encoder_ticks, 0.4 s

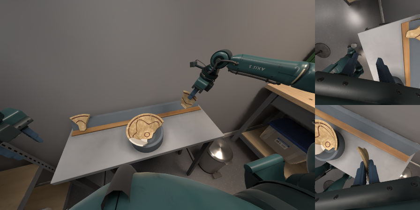R joints 103 68 -102 103 -79 70 -7, 485 -303 201, 21 26 -94, 65 -76 -6, 7. L joints -35 110 37 121 -76 81 -78, 366 330 212, 0 -1 -100, 87 -49 0, 47. Torso joints 447. Base. Head -15 42. Camera 110 -22 532, 72 -19 -67, -26 -97 0
3219,2824,892,3219,1144,2850,1971,7,1645,3302,2470,3424,1187,2973,1164,47,447,0,0,2048,1876,2526

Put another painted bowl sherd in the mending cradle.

3216,2839,886,3322,1150,2785,2242,0,1640,3301,2467,3426,1182,2967,1165,47,451,0,0,2048,1877,2525
